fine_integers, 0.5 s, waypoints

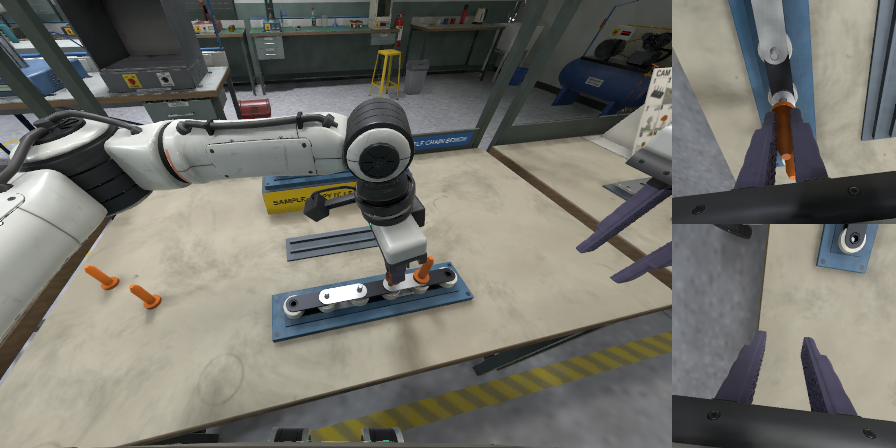R 335 -387 187, 0 0 -100, 98 20 0, 40. L 369 -106 102, 5 -26 -97, 98 21 -1, 15. Base. Camera 150 0 452, 69 0 -72, 0 -100 0
33517,-38732,18717,19811,24380,12,4017,36859,-10566,10214,18451,22759,-2543,1522,0,0,0

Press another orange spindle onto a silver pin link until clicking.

33508,-38749,18726,19815,24378,18,4017,36915,-10564,9897,18435,22756,-2542,630,-1,4,2
